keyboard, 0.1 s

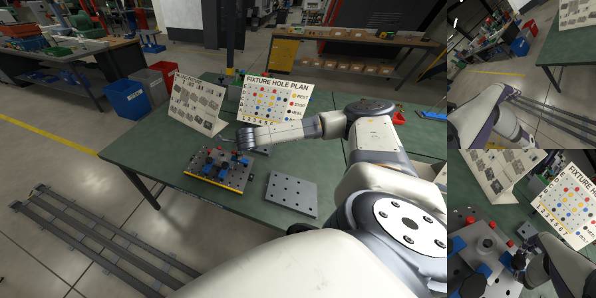R 76 539 470, -1 100 -1, 15 1 99, 26, tips 13 25 124, 24 68 126, 6 66 124, -10 43 56, -22 42 51. L -580 274 24, 0 100 0, 47 0 -88, 96, tips 15 12 123, 21 -106 124, 4 -106 125, -13 -107 122, -28 -104 102. Base. Head -28 47. Camera 1491, 0 73 69, 100 0 0

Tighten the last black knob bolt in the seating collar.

R> e11 x15 thumb 0 -1 1
